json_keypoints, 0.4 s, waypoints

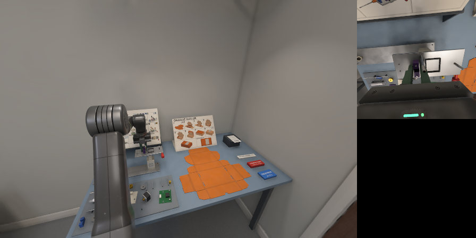R 581 -298 178, 0 0 -100, -41 -91 0, 17. Camera -96 -59 707, 71 -58 -40, -63 -78 0
{"arm": {"points": [582.0, -297.5, 298.1, 589.1, -280.8, 178.1, 573.9, -314.5, 178.2]}}

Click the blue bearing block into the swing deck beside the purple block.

{"arm": {"points": [581.4, -298.3, 310.1, 591.4, -275.6, 190.2, 571.6, -319.8, 190.0]}}
